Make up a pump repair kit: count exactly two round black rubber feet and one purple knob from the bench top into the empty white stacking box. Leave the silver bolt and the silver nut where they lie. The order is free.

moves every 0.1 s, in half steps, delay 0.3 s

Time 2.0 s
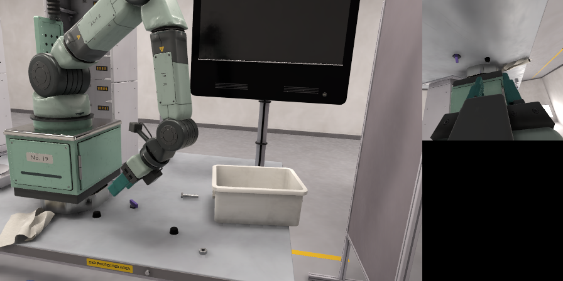C514 R444584437433568529461500408044e466462433

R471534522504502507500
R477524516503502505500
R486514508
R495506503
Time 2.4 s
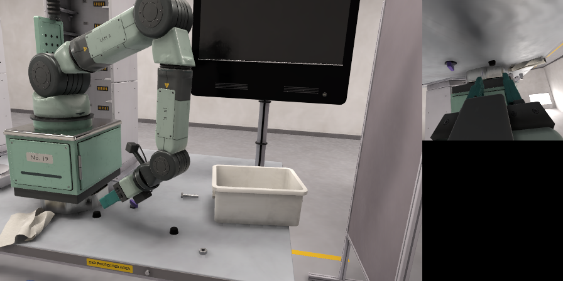C514 R437594445427560534458500409044e474478430

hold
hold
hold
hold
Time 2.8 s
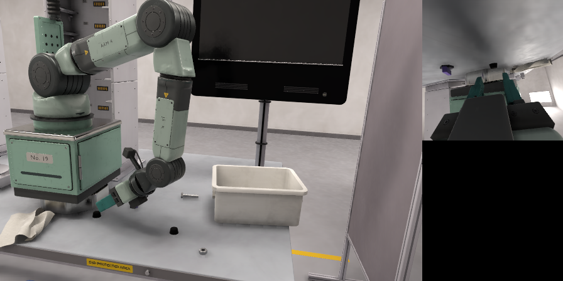C514 R433598447426557535457500410044e476483429

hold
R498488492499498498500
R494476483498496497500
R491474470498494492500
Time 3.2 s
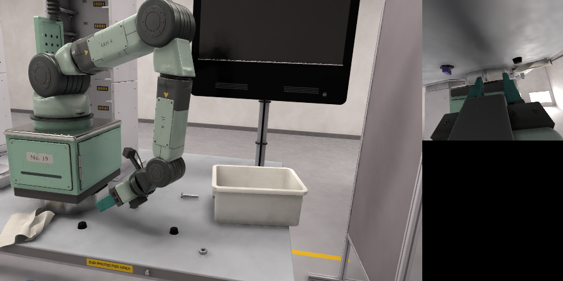C514 R433598447426557535457500410044e476483429

R488480458495494489500
R487492449493492485500
R484504447493490485500
R481518458494492487500
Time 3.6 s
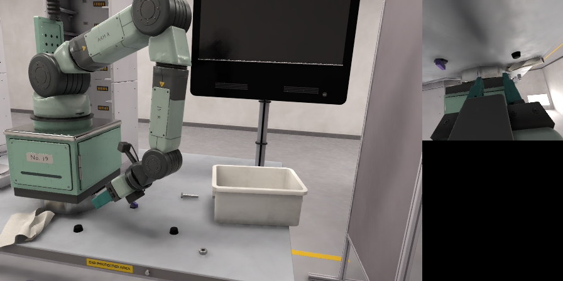C514 R432594442428561532460500408044e474477429

R482528474496494490500
R482528490
R483520499499498498500
R489510502
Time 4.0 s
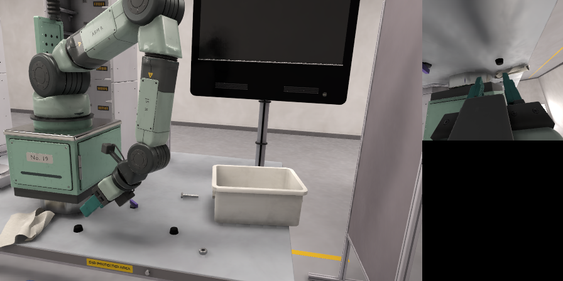C514 R429595433432569526465500406044e470473426

hold
R500500500
hold
R502498499
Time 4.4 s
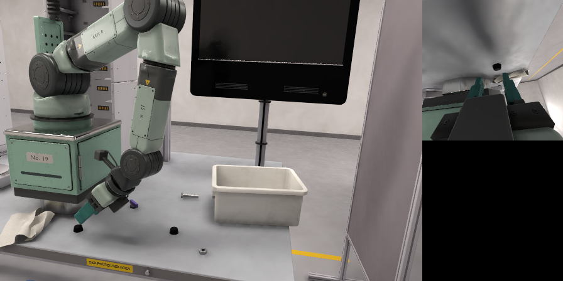C514 R425599432433571524466500406044e471477424

R503486498499500498500
R507474493498500497500
R507472489498500492500
R505482485495500489500
R499502487494500487500
R494518490495500489500
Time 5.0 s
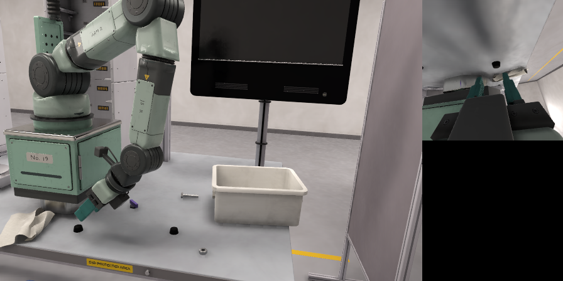C514 R426596431434572523467500406044e469473425

R488526496499498494500
R487522501
R490514504499500498500
hold
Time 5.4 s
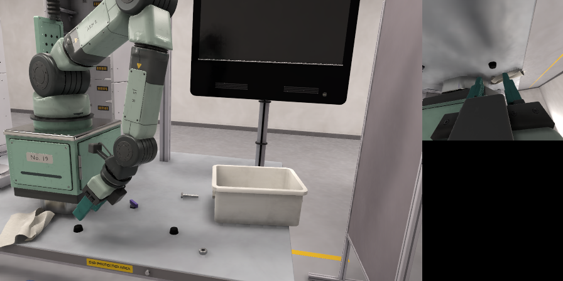C514 R426596428441578521466500406044e466469424

R500500500
hold
R500502500
R492510502
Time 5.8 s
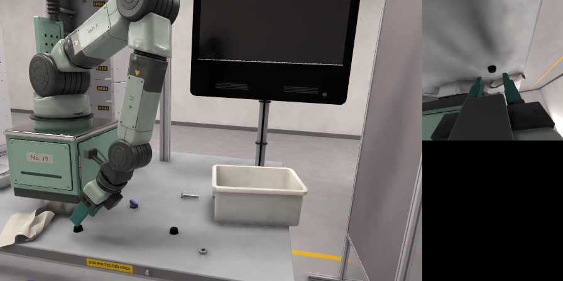C514 R424599429442579520467500406044e467472423

R484520505502500499500
R480526505
R481526507
R484522505
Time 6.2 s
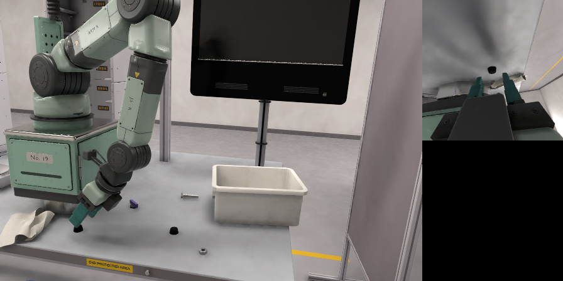C514 R424600429442579520467500406044e468473423

R489514505
R494508501
hold
R500500500
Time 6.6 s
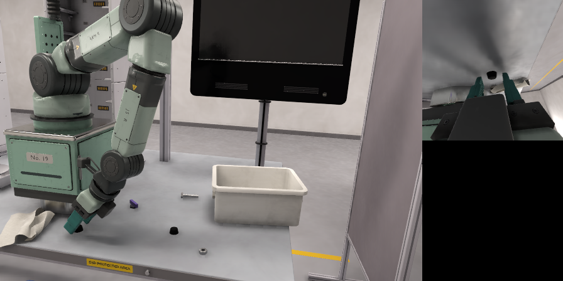C514 R419606430442579521467501406044e469479420

hold
R500500500500498500460
R500500500500498500460
R500500500500500500460
R500500500500502500467
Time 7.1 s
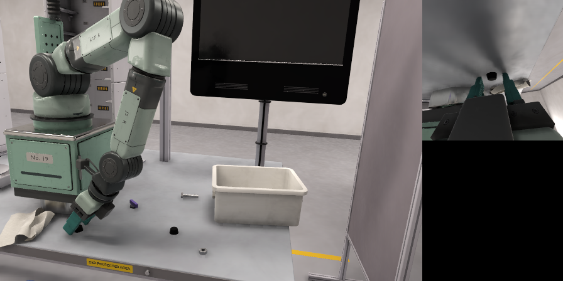C514 R419606430442579521467500406044e470480420

hold
hold
R502498499
R511486498
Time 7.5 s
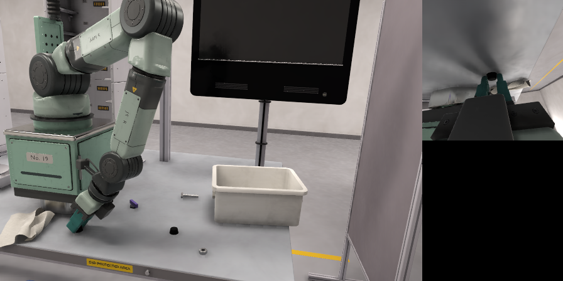C514 R419607430442579520467500406021e470480420

R521474496498500501500
R539464499497500499500
R555460506498500497500
R574460518499502494500
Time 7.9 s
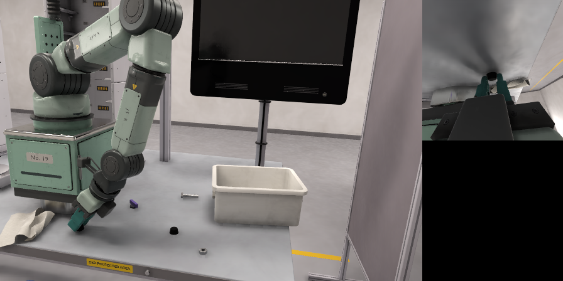C514 R420604430442579520467500406021e469479420

R587462526498504492500
R593462532498504489500
R595464536497506488500
R593468537495506489500
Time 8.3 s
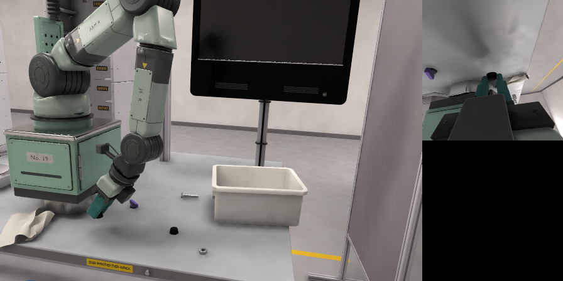C514 R434596432445581519466499406021e467468427

R596470537495504489500
R597470539497504488500
R594470538497504488500
R596470542494506487500
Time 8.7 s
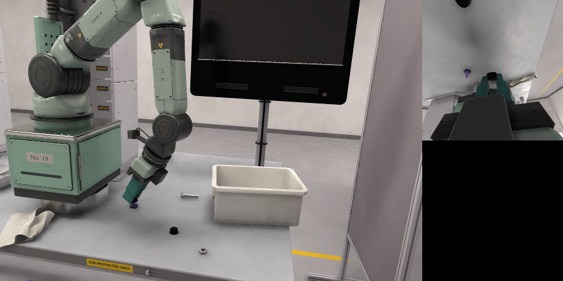C514 R455588440453586518463499407021e465459437

R596470542494506487500
R595472540495504489500
R595472540495504489500
R599474542494506487500
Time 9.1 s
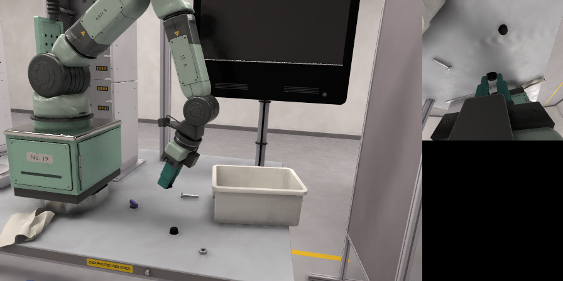C514 R476581449462591516459499409021e465454446

R598476541494506487500
R598482541494504487500
R595488540494504487500
R591494538495504489500
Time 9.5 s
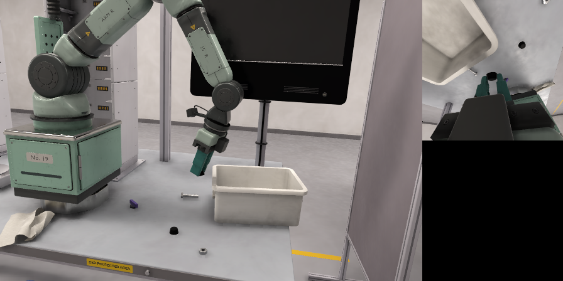C514 R497575458470595514456499410021e467454454

R585496535495504489500
R571502527496504490500
R558504521496502493500
R540508515497502495500
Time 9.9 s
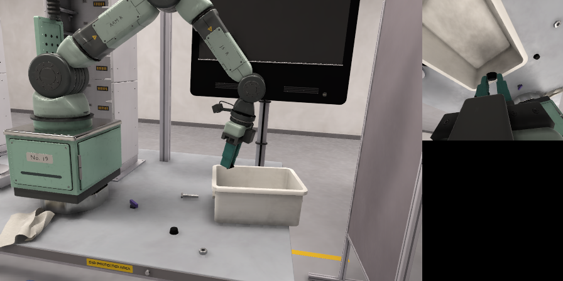C514 R516573465478597511454500411021e471458461

R526510512
R512508504
R503504501499500498500
R502500499
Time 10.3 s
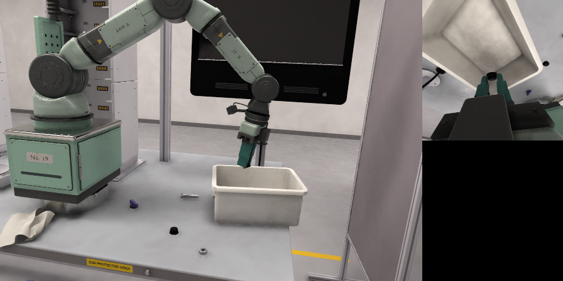C514 R529574470483598509452499412021e476464465

hold
R500502500
R500518500
R500536500502500499500
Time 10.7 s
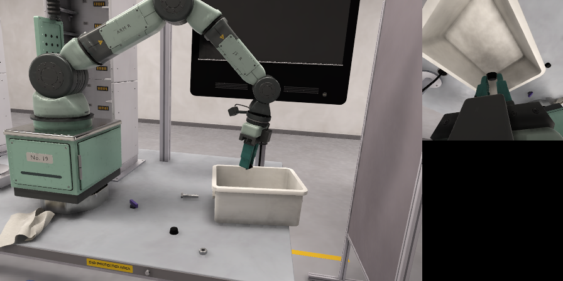C514 R530575471484598508452499413021e476465466

R502556499
R501572497
R501580497
R501580497499502498500
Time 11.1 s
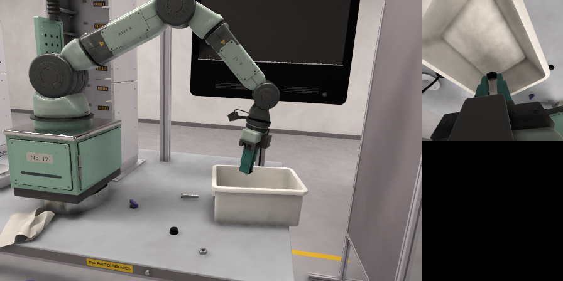C514 R530580471485598509452500412021e478467466

R501570497
R499558498
R499540498
R500526500
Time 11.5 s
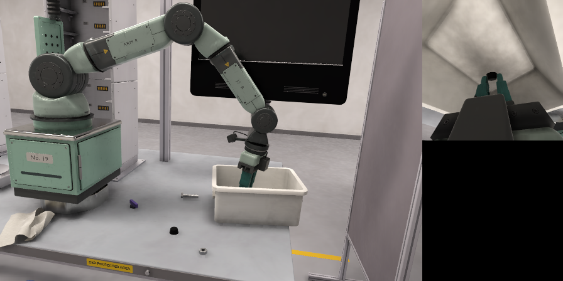C514 R530597470485598509451500413021e483478465

R503512501
R500506500
hold
hold
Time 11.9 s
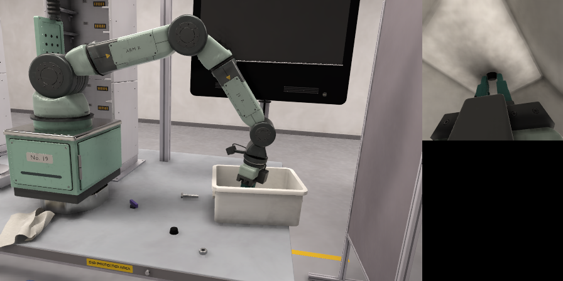C514 R530605470485599509451500413021e486485465

R500500500500500500523
hold
hold
hold
R500496500
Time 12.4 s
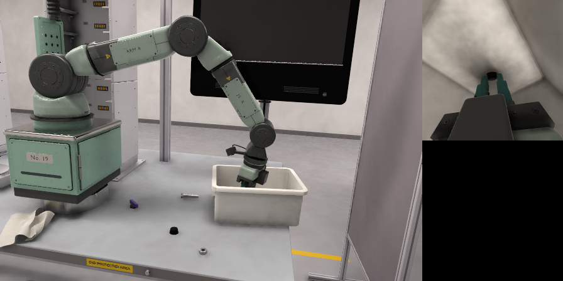C514 R531605470485599509451500413021e486486465

R500484500
R500468500
R497450499
R494434499501502502500
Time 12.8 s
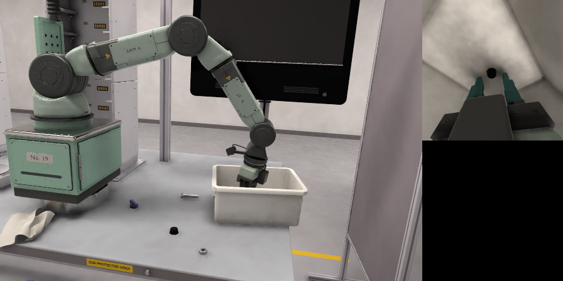C514 R531605470485599509451500413044e486485465

R485420498500504504500
R470414497501506506500
R450420495505510509500
R432430493506514510500
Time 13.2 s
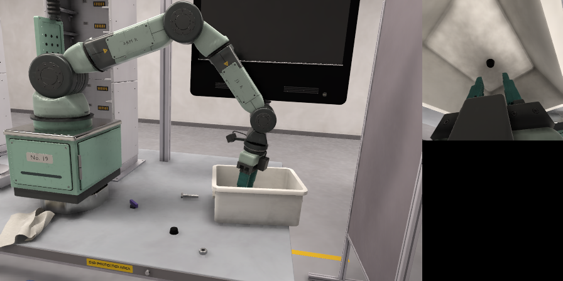C514 R529592470485598509450500413044e483478465

R416454493506516510500
R406476492506516510500
R399492492509516511500
R397504493509516511500
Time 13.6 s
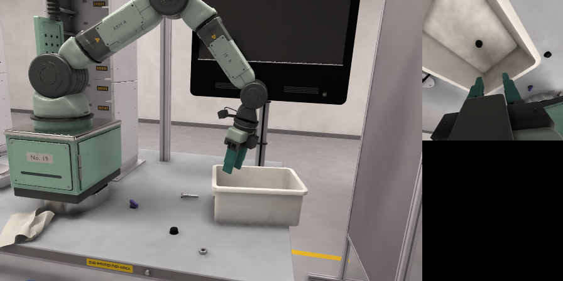C514 R517576469480597514443500418044e474462463

R398514495509514511500
R398520495508514509500
R400524494508516509500
R400526494508516509500
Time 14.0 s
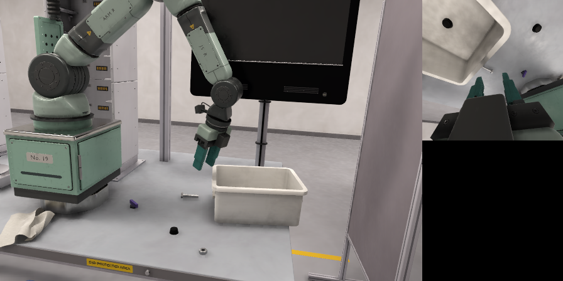C514 R495575467475594522433500425044e466452458

R403528494508514509500
R408530496508514509500
R414532497509514506500
R421530497508512505500
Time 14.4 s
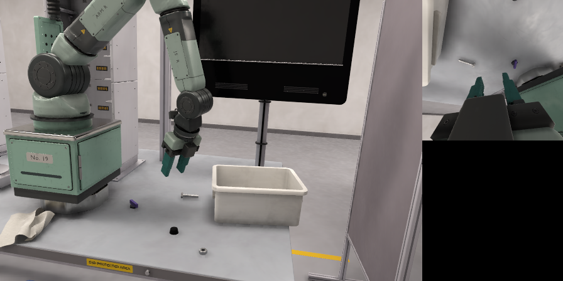C514 R476580466473591530426500433044e462450450

R436526499506508506500
R452526502505506504500
R469526503
R482522504501502502500
